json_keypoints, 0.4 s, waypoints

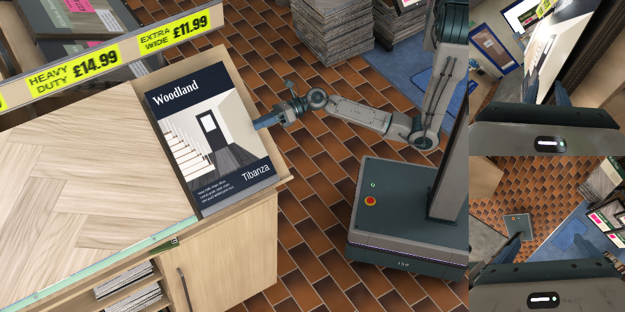R 353 -531 1421, 0 0 -100, 0 -100 0, 110. L 604 364 998, 81 55 -20, 38 -76 -53, 32. Camera 266 1579 2372, 21 -60 -77, -96 -27 -5
{"right": {"points": [353.0, -531.1, 1540.6, 352.7, -465.9, 1420.7, 352.8, -595.9, 1420.5]}, "left": {"points": [506.8, 298.3, 1021.5, 614.1, 344.7, 984.0, 594.3, 383.8, 1011.4]}}

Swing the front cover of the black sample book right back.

{"right": {"points": [353.0, -530.8, 1540.7, 352.9, -465.7, 1420.7, 352.9, -595.7, 1420.7]}, "left": {"points": [479.3, 341.3, 1034.1, 597.0, 366.6, 1010.4, 583.3, 406.0, 1039.3]}}
